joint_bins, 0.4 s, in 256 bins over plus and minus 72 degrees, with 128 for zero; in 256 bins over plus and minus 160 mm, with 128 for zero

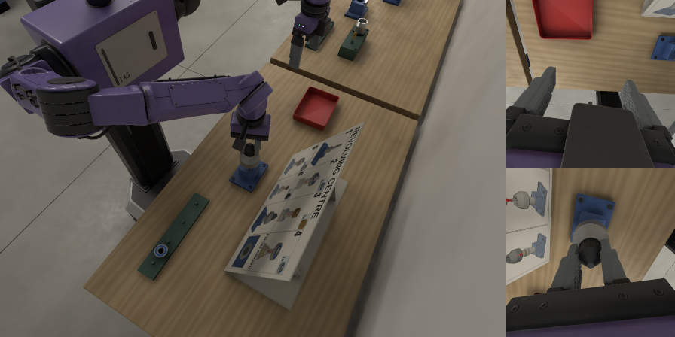R joints 115 9 65 81 -35 -90 -32, 515 11 139, 0 0 -100, -86 -51 0, 29. L joints 164 -1 -7 96 27 -81 15, 496 284 274, 0 0 -100, 0 -100 0, 94. Torso joints 752. Base. Camera 789 -373 809, -29 43 -85, 80 60 3

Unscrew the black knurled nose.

114 132 145 128 117 113 53 0 128 128 128 128 128 129 128 255 130 128 128 128
